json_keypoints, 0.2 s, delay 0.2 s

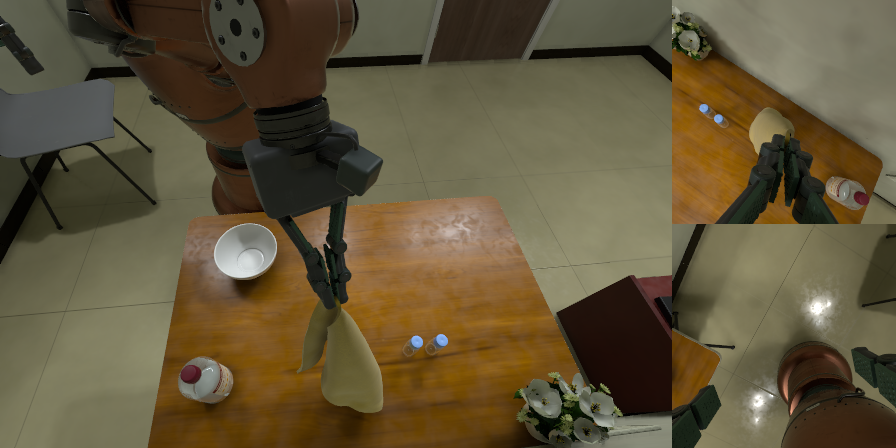R 504 81 391, 0 0 -100, 0 -100 0, 138. L 480 854 389, 22 41 -89, 90 -44 2, 3. Camera 586 941 739, -43 -33 -84, -63 77 1
{"right": {"points": [504.1, 80.3, 511.2, 504.0, 159.7, 391.4, 503.9, 1.7, 390.9]}, "left": {"points": [452.9, 805.3, 495.7, 489.9, 848.9, 389.6, 469.3, 859.1, 389.2]}}

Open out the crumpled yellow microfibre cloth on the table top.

{"right": {"points": [504.2, 80.5, 511.0, 504.1, 159.8, 391.3, 504.0, 1.8, 390.8]}, "left": {"points": [435.7, 796.8, 442.7, 455.0, 811.7, 324.8, 437.0, 820.4, 324.6]}}
